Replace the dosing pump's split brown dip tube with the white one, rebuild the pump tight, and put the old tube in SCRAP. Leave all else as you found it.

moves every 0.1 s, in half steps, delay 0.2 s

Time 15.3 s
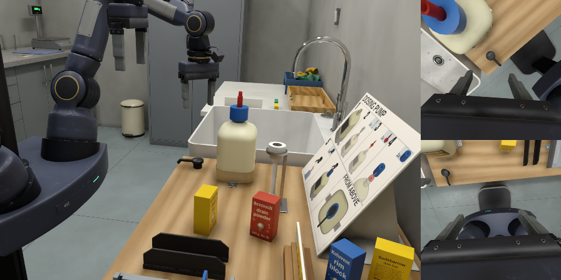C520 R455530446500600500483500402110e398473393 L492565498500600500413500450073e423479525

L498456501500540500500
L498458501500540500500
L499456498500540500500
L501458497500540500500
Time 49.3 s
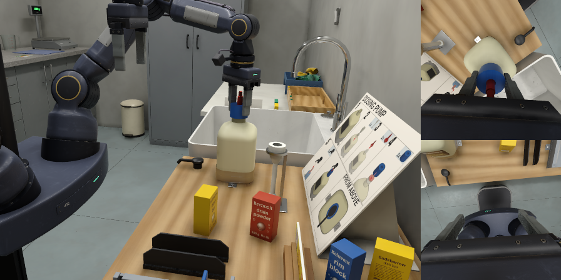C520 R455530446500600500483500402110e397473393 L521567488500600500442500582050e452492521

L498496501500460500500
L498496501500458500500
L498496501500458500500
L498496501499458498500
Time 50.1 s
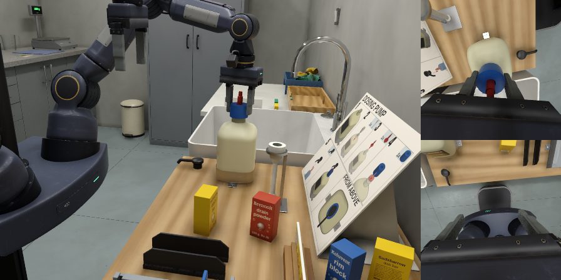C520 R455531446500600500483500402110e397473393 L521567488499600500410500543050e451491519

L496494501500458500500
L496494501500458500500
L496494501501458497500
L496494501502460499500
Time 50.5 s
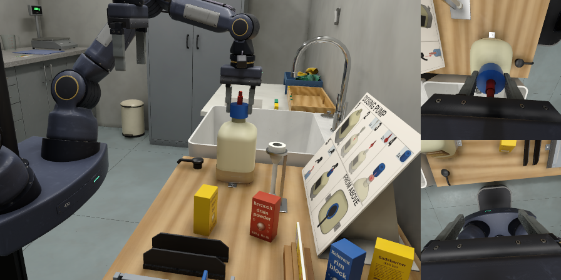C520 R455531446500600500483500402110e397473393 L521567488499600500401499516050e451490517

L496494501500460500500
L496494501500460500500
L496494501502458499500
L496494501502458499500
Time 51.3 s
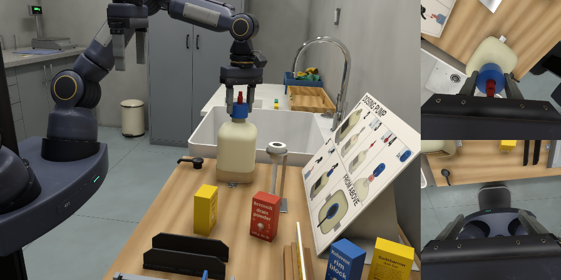C520 R455531446500600500483500402110e397473393 L521567488500600500408500460050e450489515

L496494501502458499500
L496494501502462499500
L496494501502474499500
hold
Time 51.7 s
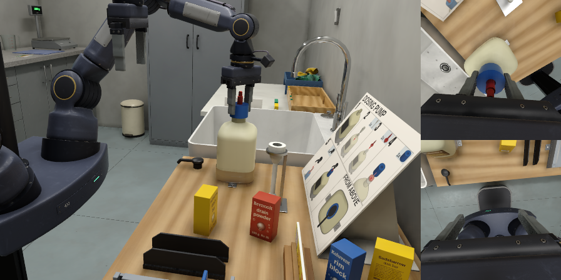C520 R455531446500600500483500402110e397473393 L521567488500600500424500435050e450488513

hold
L496494501502484499500
L496494501502468499500
L496494501502462499500
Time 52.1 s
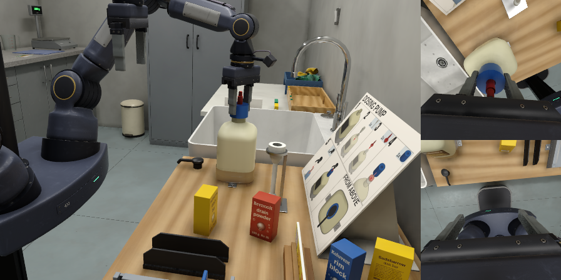C520 R455531446500600500483500402110e397473393 L521567488500600499430500429050e449488513

L496494500502460499500
L496494500502460499500
L496494500502460499500
L496494500502462499500
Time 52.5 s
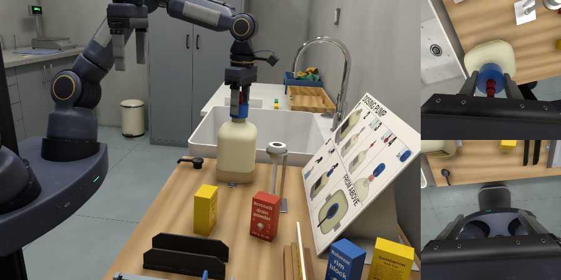C520 R455531446500600500483500402110e397473393 L521567488500600499452499412050e449488512

L496494500502460499500
L496494500502460499500
L496494500502460499500
L496494500502460499500
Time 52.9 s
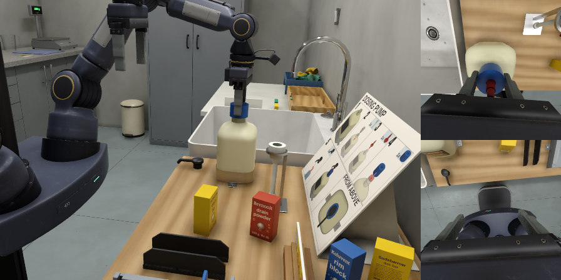C520 R455531446500600500483500402110e397473393 L522567488500600499478499402050e449487510

L496494500502460499500
L496494500502462499500
L496494500502460499500
L496494500501460502500
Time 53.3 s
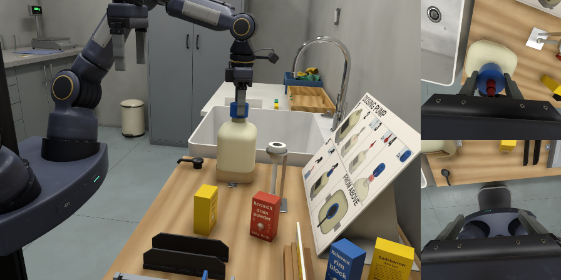C520 R455531446500600500483500402110e397473393 L522566488501600499503499400050e448487509

L496494500501460502500
L496494500502460499500
L496494500502460499500
L496494500500460500500
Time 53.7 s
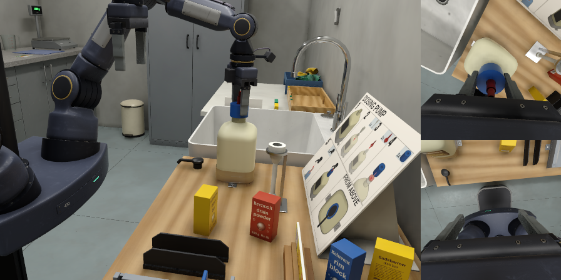C520 R455531446500600500483500402110e397473393 L522566488500600500534499406050e448486507

L496494500500462500500
L495494498501462502500
L495494498501462502500
L495494498500474500500
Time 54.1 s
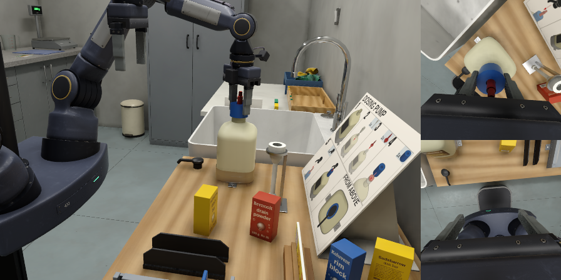C520 R455531446500600500483500402110e397473393 L522566488501600500556499417050e448486506

hold
hold
L495494498500484500500e503502503
L495494498501468502500
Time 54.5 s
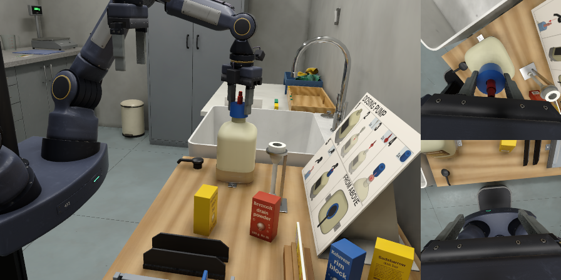C520 R455531446500600500483500402110e397473393 L522566488501600500570499429050e447486505

L495494498500462500500
L495494498500462500500
L495494498501462502500
L495494498500460500500
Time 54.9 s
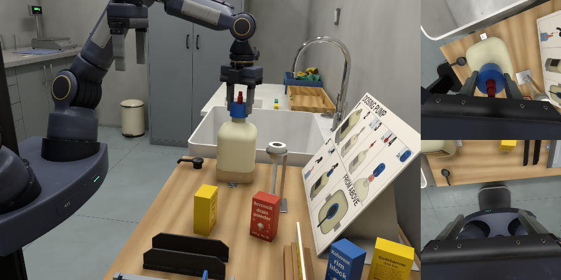C520 R455531446500600500483500402110e397473393 L522566488501600500584499445050e447486504

L495494498500460500500
L495494498500460500500
L495494498500460500500
L495494498500460500500
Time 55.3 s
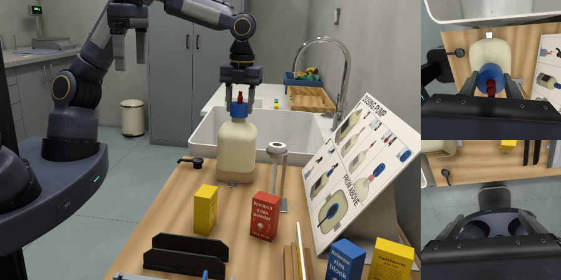C520 R455531446500600500483500402110e397473393 L522566488501600500596499471050e447485503

L495494498500462500500
L497494497500460500500
L497494497500460500500
L497494497500462500500
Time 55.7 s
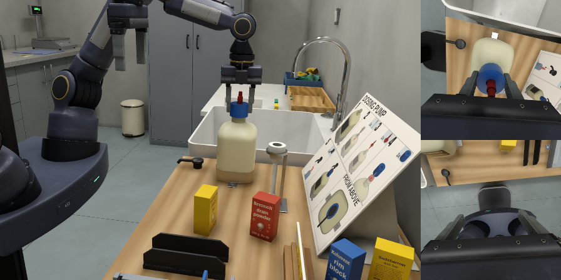C520 R455531446500600500483500402110e397473393 L521566488501600500600499499050e447485501

L497494497500462500500
L497494497500460500500
L497494497500460500500
L497494499500462500500
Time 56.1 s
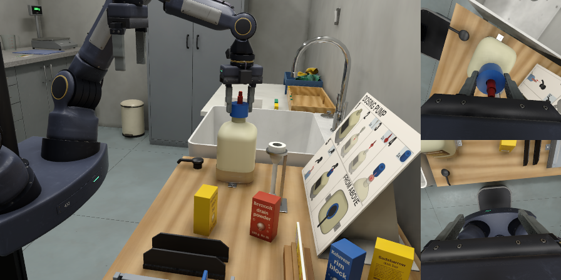C520 R455531446500600500483500402110e397473393 L521566488500600501596499527050e446485499

L497494499500462500500
L497494499500460500500
L497496499500460500500
L497500499500462500500
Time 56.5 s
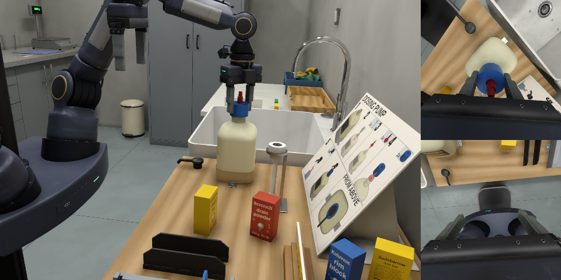C520 R455530446500600500483500402110e397473393 L521566488500600501585500553050e446485497

L497500499500462500500
L497498499500464500500
L497498499500476500500
hold
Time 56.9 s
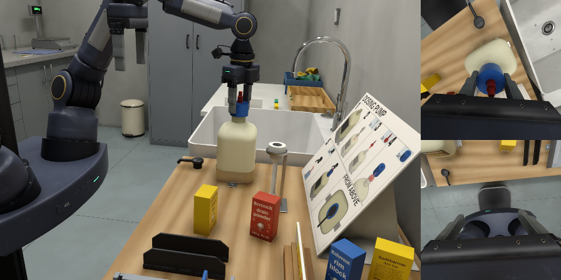C520 R455531446500600500483500402110e397473393 L521566488500600500567500574050e446485495

hold
hold
L498494501
L498488501
L498484501
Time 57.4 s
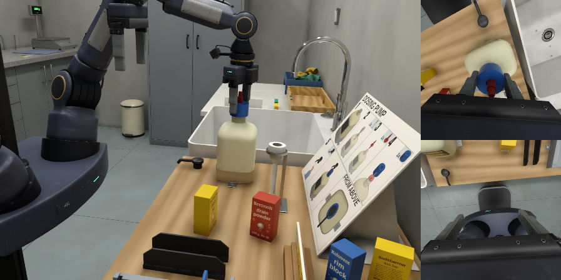C520 R455531446500600500483500402110e397473393 L521566488500600500562500579050e446485494

L497482499
L497478499
L497476499
L497478499
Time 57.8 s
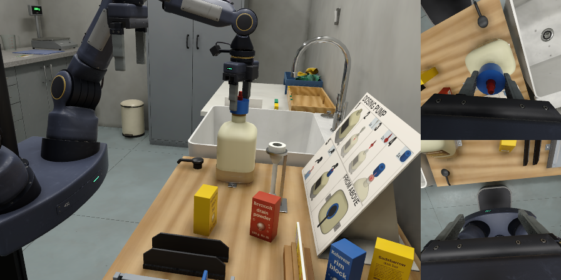C520 R455531446500600500483500402110e397473393 L521563488500600500562500579050e445484494

L497478499500502500500
L497476499500508500500
L497476499500518500500
L497476499500528500500
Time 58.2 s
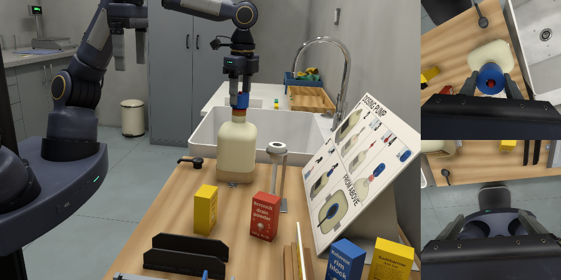C520 R455531446500600500483500402110e397473393 L521559488500600500562500578050e445484495

L498476501500534500500
L498476501500538500500
L497478499500540500500
L500480500500540500500
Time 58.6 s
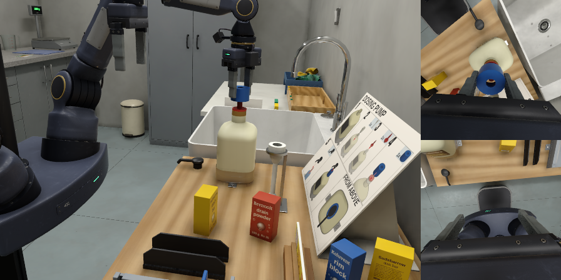C520 R455531446500600500483500402110e397473393 L521554488500600500575500566050e444483496

L497480499500538500500
L497480499500538500500
L497480499500538500500
L498480501500538500500
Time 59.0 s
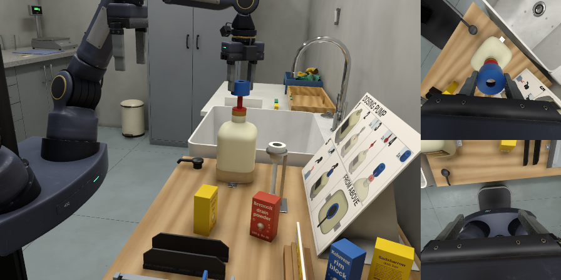C520 R455531446500600500483500402110e397473393 L521550488500600500591500542050e444483498

L497480499500538500500
L497482499500538500500
L497486499500538500500
L498486501500538500500
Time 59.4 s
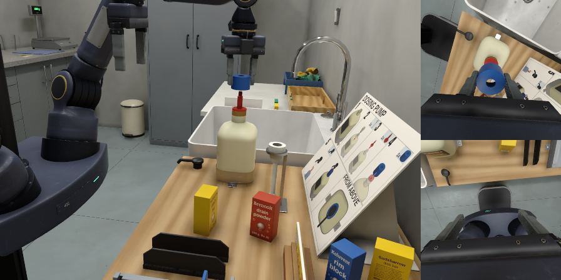C520 R455531446500600500483500402110e397473393 L521546488500600500599500515050e444483500

L496486501500536500500
L497490499500522500500
hold
hold
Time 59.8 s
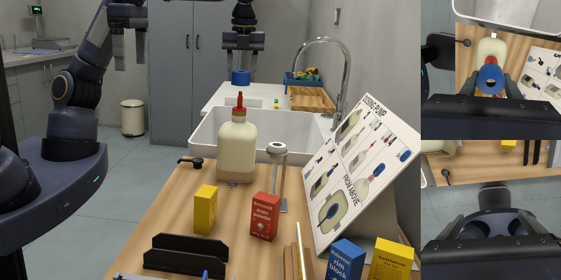C520 R455531446500600500483500402110e397473393 L521543488500600500599500489050e444483501

hold
L491500499500508500500
L485500500500518500500
L478498498500528500500
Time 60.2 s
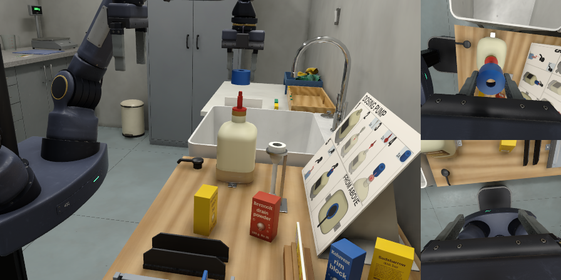C520 R455531446500600500483500402110e397473393 L521543488500600500599500485050e444483501

L473498498499536498500
L470500499500540500500
L468500500500540500500
L468500500500538500500
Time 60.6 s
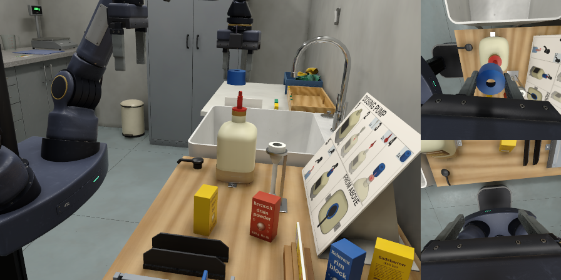C520 R455530446500600500483500402110e397473393 L518543488500600500594500467050e441482503

L468500500500538500500
L470500499500540500500
L470500499500540500500
L470500501500540500500
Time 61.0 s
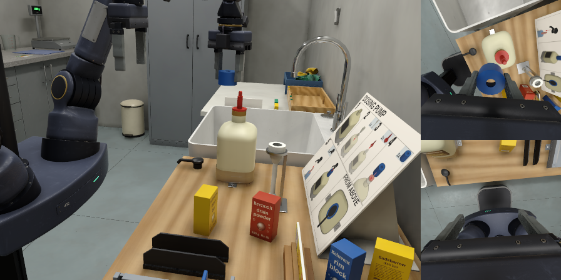C520 R455530446500600500483500402110e397473393 L511544488500600500581500442050e435480507

L470500501500538500500
L470500499501540502500
L469498497501538502500
L470500499500538500500
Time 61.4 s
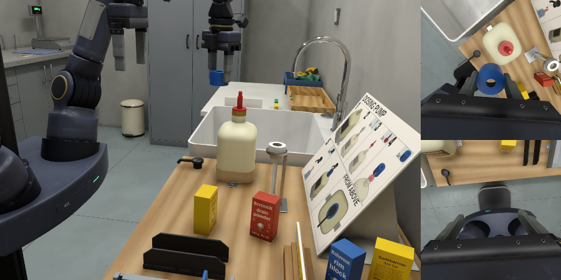C520 R455530446500600500483500402110e398473393 L506544488501600500561500421050e431478511

L470500499500538500500
L469504497500540500500
L471510496500540500500
L472526494500540500500
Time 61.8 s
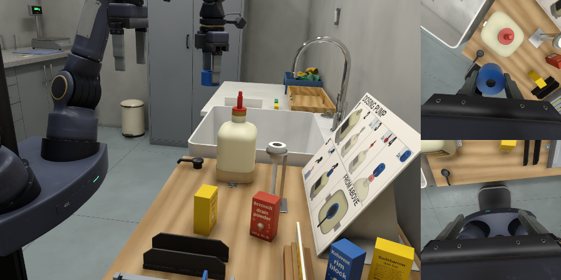C520 R455530446500600500483500402110e398473393 L500544488500600500537500407050e426477514

L474540493500538500500
L473552491500540500500
L472558489500538500500
L474568484500532500500
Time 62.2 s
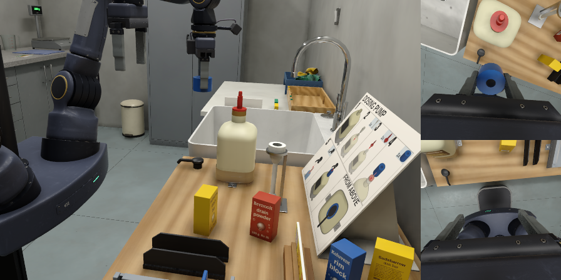C520 R455530446500600500483500402110e398473393 L494550487500600500509500400050e423477517

L479580480500526500500
L488588479
L491590478500506500500
L493592477
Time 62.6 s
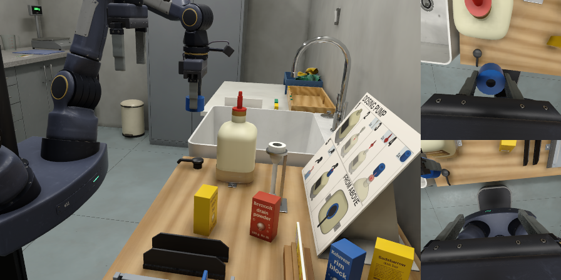C520 R455530446500600500483500402110e398473393 L490564484500600500485500401050e425477516

L495590476
L496590480
L497590486
L497590493
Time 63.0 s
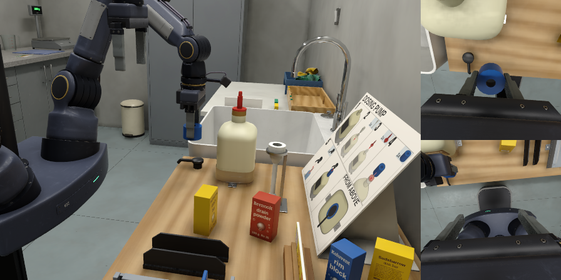C520 R455530446500600500483500402110e398473393 L489583479499600500482500402050e434479511

L497588497
L497574499
L497554499
L497532499
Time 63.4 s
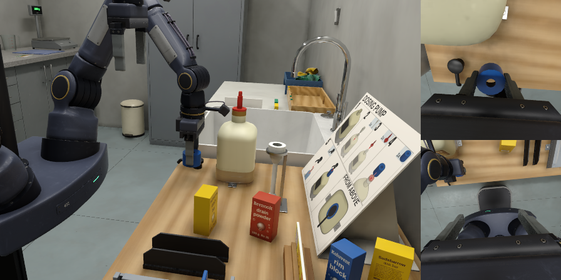C520 R455530446500600500483500402110e397473393 L488603477499600500482500402050e446485504

L498516501
L498508501
L498504501
L497504499
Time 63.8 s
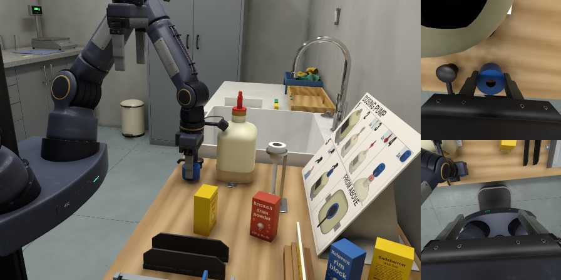C520 R455530446500600500483500402110e397473393 L488611477500600500482500402050e451488501

L497504499
hold
hold
hold
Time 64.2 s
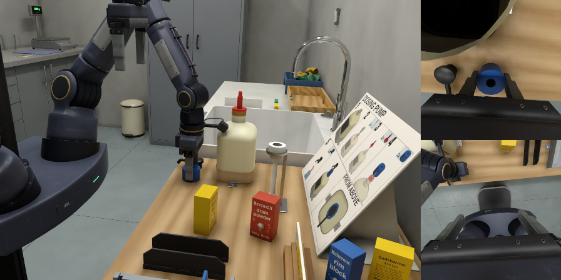C520 R455530446500600500483500402110e397473393 L488612477500600500483500402050e452489501

L498500501
L498502501499500498518
hold
hold
hold
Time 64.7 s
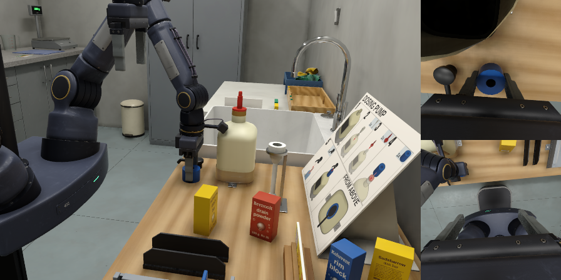C520 R455530446500600500483500402110e397473393 L488613477500600500483500402050e452489501

hold
hold
L497494499
L497480499
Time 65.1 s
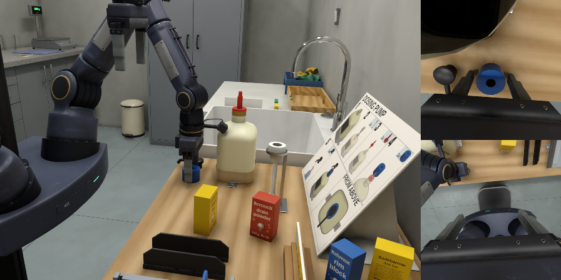C520 R455531446500600500483500402110e397473393 L488613477500600500483500402068e452489501

L497460499
L497436499
L497424499
L497444499
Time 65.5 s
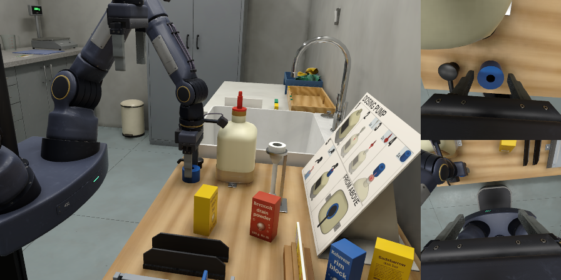C520 R455531446500600500483500402110e397473393 L488608477500600500483500402068e449487502

hold
hold
hold
hold
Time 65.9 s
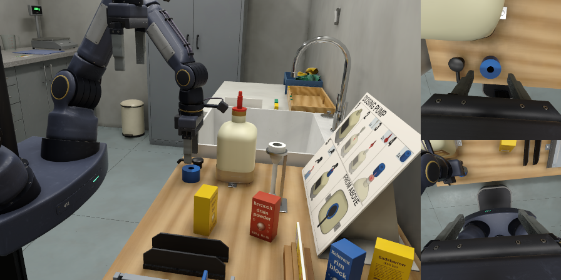C520 R455530446500600500483500402110e397473393 L488598477501600500483500402068e442483506

hold
L499462503
L501426508
L501406514
L502410523501500502468
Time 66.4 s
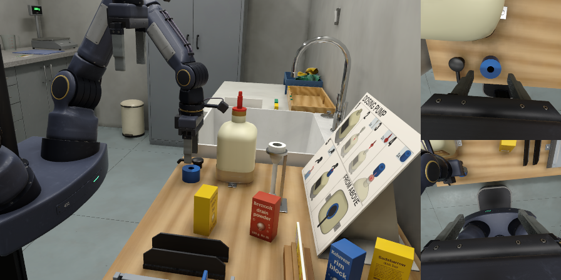C520 R455531446500600500483500402110e397473393 L488596477500600500483500402068e441482507

L504414526
L506412526
L507410523
L507410519
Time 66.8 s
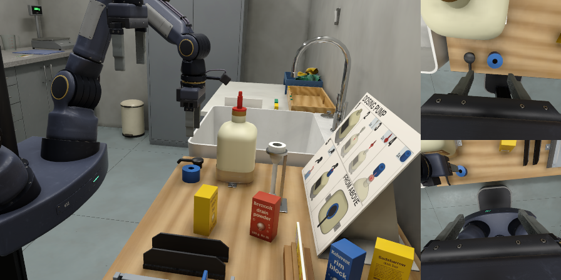C520 R455530446500600500483500402110e398473393 L489578481500600500483500402068e430478513

L511408513
L516412507
L534422504
L552436506
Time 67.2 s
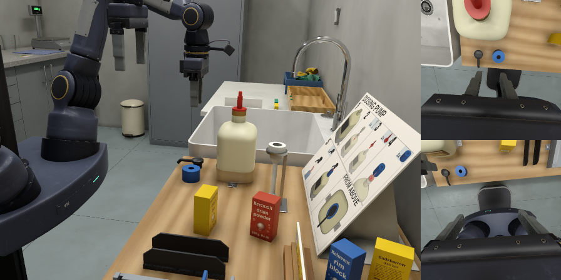C520 R455530446500600500483500402110e398473393 L491559486500600500483500402036e423477518

L571462505
L583486504
L589502504
L585510503
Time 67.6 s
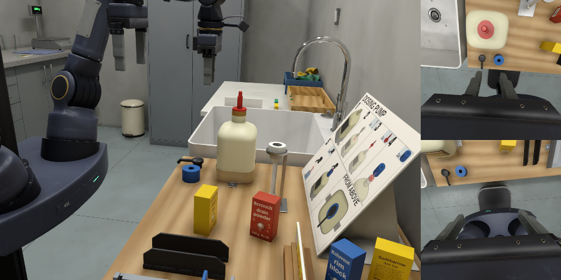C520 R455531446500600500483500402110e398473393 L501545487500600500483500402036e429478514

L567536502501500497500
L544560502
L520562501
L504548500
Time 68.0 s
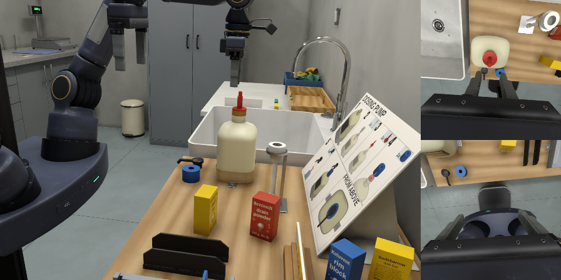C520 R455531446500600500483500402110e397473393 L517547487499600500483500402036e443484508

L497532499
L498522501
L498514501
L498506501
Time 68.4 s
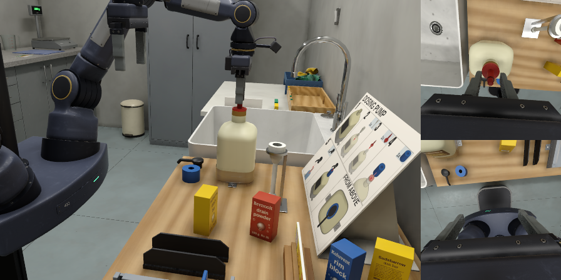C520 R455530446500600500483500402110e397473393 L521559488500600500483500402036e447486507

L497502499
hold
hold
hold
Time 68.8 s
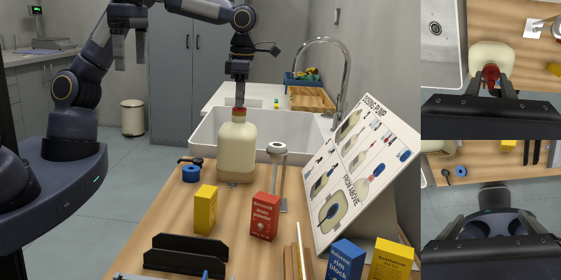C520 R455530446500600500483500402110e397473393 L521562488500600500483500402036e447486507

L497498499500500500464
hold
hold
hold
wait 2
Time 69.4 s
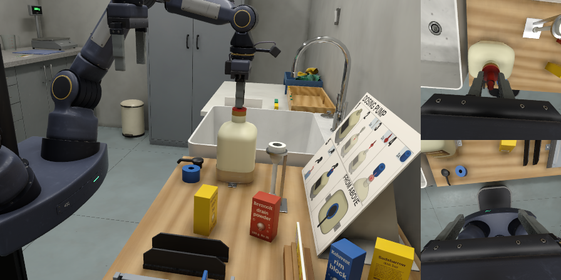C520 R455530446500600500483500402110e397473393 L521562488500600500483500402021e447486507

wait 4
L498496501
L498494501
L497490499
L497488499
